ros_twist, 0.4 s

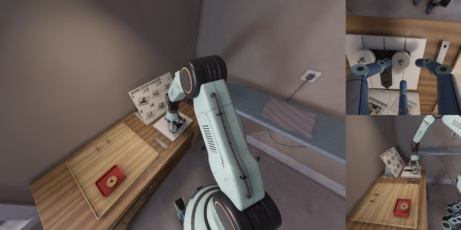R 503 -32 105, 0 0 -100, 3 100 0, 61, tips 0 -39 146, 33 19 146, -33 19 146. Base. Camera 43 177 790, 60 -27 -75, -42 -91 0

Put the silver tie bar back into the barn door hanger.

twist: {linear: {x: -0.029, y: 0.075, z: 0.012}, angular: {x: 0.00, y: -0.01, z: 0.25}}
gripper: {position: 0.050}
thumb: {thumb_x: 0.000, thumb_y: 0.008, thumb_z: 0.001}
index: {index_x: -0.007, index_y: -0.005, index_z: 0.001}
middle: {middle_x: 0.005, middle_y: -0.003, middle_z: 0.002}
cmd_vel: {linear: {x: 0.000, y: 0.000}, angular: {z: 0.000}}
